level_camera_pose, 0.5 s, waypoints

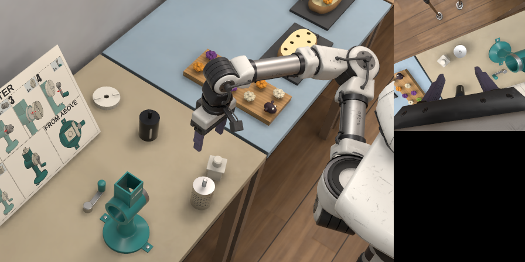R 171 1270 1025, 0 100 0, -68 0 -74, 70. Base. Camera 1532, 9 77 63, 99 -11 0
R543818506500600500432500426070 B500500500

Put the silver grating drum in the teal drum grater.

R544839503500600500426500433043
